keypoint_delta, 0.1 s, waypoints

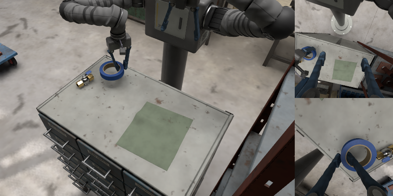R -114 713 830, 0 100 0, -91 0 -42, 18. L 134 498 789, 0 100 0, 89 0 -45, 124. Camera 778, 1 75 66, 100 -1 0

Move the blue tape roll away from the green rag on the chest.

R488502519485500489515500512 L500500500
